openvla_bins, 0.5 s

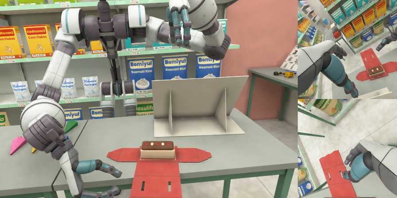R -104 249 546, 94 20 27, -14 96 -23, 23, tips 21 36 153, 30 79 154, 6 81 154. L 102 -215 659, 6 94 34, -7 -34 94, 119, tips 21 14 152, 30 -130 154, 6 -130 154. Base. Camera 463, -6 -94 -34

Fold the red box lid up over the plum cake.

133 150 134 176 155 100 36 129 131 127 128 126 128 128 128 128 128 128 128 128 128 128 255 128 128 128 128 128 128 128 128 128 128 128 128
